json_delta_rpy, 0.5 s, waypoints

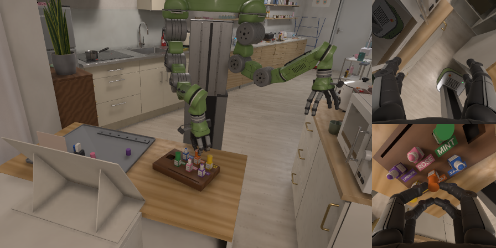R 550 -32 99, -8 15 -99, -91 -42 1, 18, tips 18 -17 146, 18 16 146, -18 6 144, -18 -6 145. L 391 510 253, 15 15 -98, 46 -89 -6, 126, tips 18 74 147, 18 -74 147, -18 -74 147, -18 74 147. Base. Camera 1491 -75 672, -90 -3 -43, -5 100 4

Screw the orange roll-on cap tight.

{"right": {"position": {"x": 17.5, "y": -1.0, "z": 0.2}, "rotation": {"roll": -0.2, "pitch": -0.1, "yaw": -59.8}, "grip": 0.02, "thumb": {"thumb_x": 0.1, "thumb_y": 12.2, "thumb_z": -4.6}, "index": {"index_x": 0.0, "index_y": -16.8, "index_z": -7.1}, "middle": {"middle_x": 0.0, "middle_y": -12.8, "middle_z": -6.3}, "ring": {"ring_x": 0.0, "ring_y": 13.0, "ring_z": -7.0}}, "left": {"position": {"x": 0.0, "y": 0.1, "z": -0.1}, "rotation": {"roll": 0.1, "pitch": 0.0, "yaw": 0.0}}, "base": {"forward": -0.1, "left": 0.0, "turn_left": 0.0}}
